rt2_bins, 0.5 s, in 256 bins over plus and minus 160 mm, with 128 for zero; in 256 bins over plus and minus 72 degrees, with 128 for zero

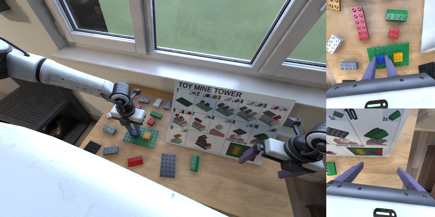R 398 -271 67, 0 0 -100, 0 -100 0, 128. L 365 271 29, -1 0 -100, 13 -99 0, 30. Base. Head 22 52. Camera 139 28 597, 57 23 -79, 38 -93 0

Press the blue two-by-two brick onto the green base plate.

0 128 128 128 128 128 128 0 127 129 128 128 128 128 217 128 128 128 128 128
